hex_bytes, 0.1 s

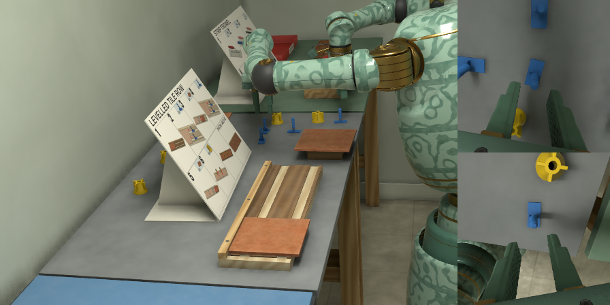R 282 703 2108, 0 100 0, -14 0 99, 30. L 36 725 2085, 0 100 0, -94 0 34, 30. Base. Camera 799, -4 38 92, 99 10 0

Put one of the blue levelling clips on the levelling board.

82380A84B8017F28CCBB0800800800800800800BAA800800800
